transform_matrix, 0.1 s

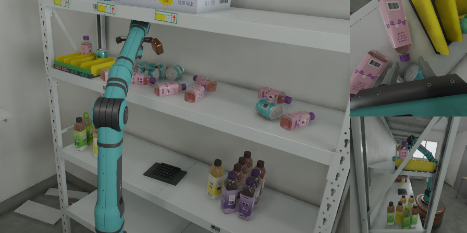R 625 224 581, 17 37 -91, 55 74 40, 52. Base. Camera -874 -625 1043, 85 33 -40, 38 -92 5
matrix: -0.818 0.549 0.172 0.625 0.570 0.736 0.366 0.224 0.074 0.397 -0.915 0.581; gripper: 0.052
base: 0.000 0.000 0.000

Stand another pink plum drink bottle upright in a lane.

matrix: -0.812 0.575 0.097 0.627 0.578 0.772 0.264 0.230 0.077 0.270 -0.960 0.564
